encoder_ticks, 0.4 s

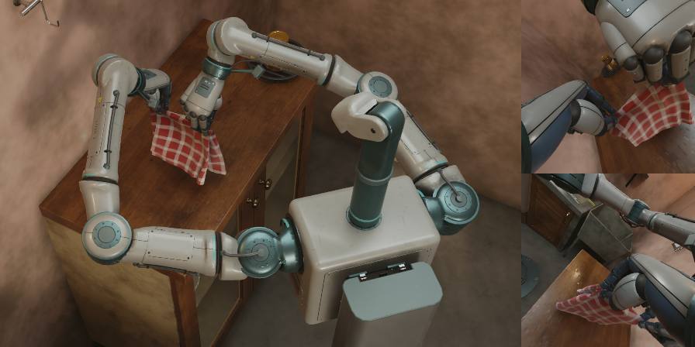R joints 107 -11 99 51 -15 -104 -34, 428 231 1116, 6 6 -100, -69 73 0, 0, tips 15 42 122, 22 56 121, 7 53 125, -8 29 64, -17 31 56. L joints 123 78 81 96 -36 -92 2, 516 317 1117, 2 -2 -100, -69 72 -3, 0, tips 17 -42 123, 23 -57 122, 6 -52 124, -8 -29 64, -17 -31 56. Torso joints 777. Camera -656 421 2358, 59 -18 -79, -27 -96 1
3266,1925,3179,2629,1876,859,1658,0,15,42,122,22,56,121,7,53,125,-8,29,64,-17,31,56,3445,2934,2970,3143,1633,1004,2071,0,17,-42,123,23,-57,122,6,-52,124,-8,-29,64,-17,-31,56,777

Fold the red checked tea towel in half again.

3271,1928,3175,2624,1876,848,1655,0,19,69,108,21,49,119,5,36,115,-8,29,63,-16,31,57,3438,2932,2970,3143,1629,1034,2056,0,19,-71,107,21,-47,119,4,-36,115,-9,-29,63,-16,-31,57,777
